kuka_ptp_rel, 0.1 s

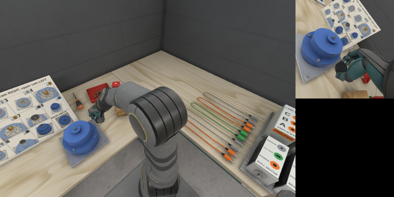R joints 35 1 30 126 42 26 -65, 456 30 128, 0 -1 -100, 90 43 0, 32, tips 13 16 104, 21 61 105, 4 61 105. Torso joints 516. Base. Camera 0 105 670, 52 -47 -71, -67 -75 0

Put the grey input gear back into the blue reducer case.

PTP_REL {A1 -0.93, A2 -0.19, A3 3.17, A4 -1.41, A5 -11.79, A6 -0.64, A7 17.31}
GRIP(17.4)
